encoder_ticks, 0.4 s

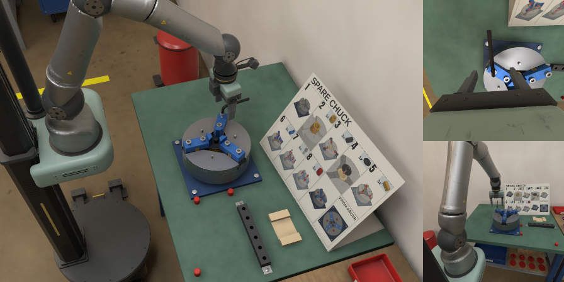R joints 25 19 14 110 -6 51 -16, 494 -105 165, 2 -1 -100, 15 -99 1, 73. Torso joints 541. Base. Camera 156 -967 1140, 21 59 -78, 95 -31 1
2327,2261,2207,3297,1976,2629,1867,73,541,0,0,2048

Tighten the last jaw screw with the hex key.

2324,2279,2207,3269,1974,2648,1865,76,541,0,0,2048
